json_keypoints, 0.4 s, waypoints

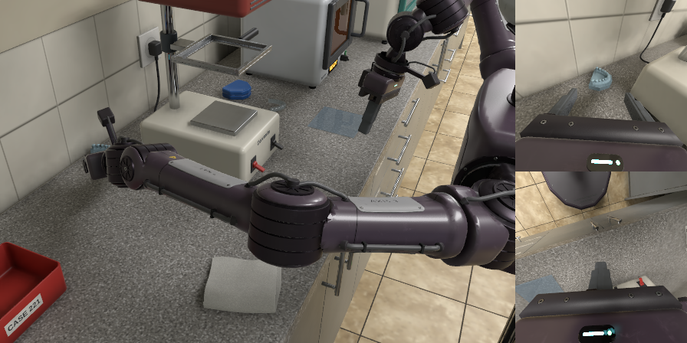R 333 -83 124, 19 18 -97, 15 97 21, 0. L 790 191 69, 70 -55 -46, -62 -79 0, 88. Camera 144 852 647, 35 -74 -57, -90 -43 2
{"right": {"points": [311.0, -104.7, 240.2, 331.8, -92.6, 122.2, 334.7, -73.3, 126.4]}, "left": {"points": [706.6, 256.2, 124.6, 756.7, 148.0, 68.7, 823.7, 233.3, 68.9]}}

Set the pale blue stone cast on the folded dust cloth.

{"right": {"points": [311.2, -105.1, 239.3, 331.8, -93.0, 121.3, 334.8, -73.7, 125.5]}, "left": {"points": [766.8, 209.3, 81.6, 816.6, 101.5, 24.7, 883.4, 186.9, 24.7]}}
